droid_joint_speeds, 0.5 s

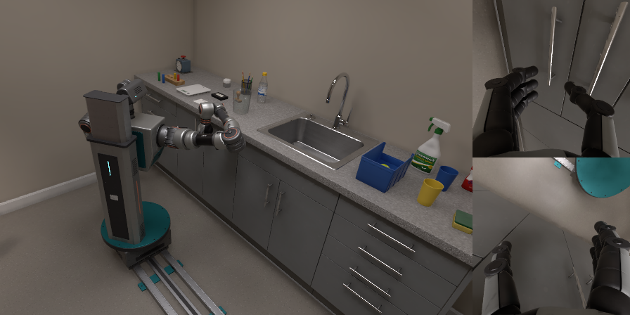R joints 54 114 -32 142 -63 93 126, 222 -385 790, 0 0 -100, 0 100 0, 126, tips 0 -75 145, 23 74 147, 0 74 147, -23 74 147. L joints 16 3 9 91 43 -63 133, 693 281 451, 72 -48 -50, 42 -28 87, 42, tips 0 30 145, 23 -29 147, 0 -29 147, -23 -29 147. Torso joints 371. Base. Camera -1311 -868 1679, 84 16 -51, 23 -97 8

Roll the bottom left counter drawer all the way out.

[0.00, 0.00, 0.00, 0.00, 0.00, 0.00, 0.00, 0.00, 0.000, 0.000, 0.000, 0.000, 0.000, 0.000, 0.000, 0.000, 0.000, 0.000, 0.000, 0.000, 0.27, -0.07, -0.08, -0.59, 0.00, 0.30, -0.19, 0.73, 0.000, -0.008, 0.002, 0.000, 0.003, 0.001, 0.000, 0.002, 0.001, 0.000, 0.002, 0.001, 0.000, 0.000, 0.000, 0.000]
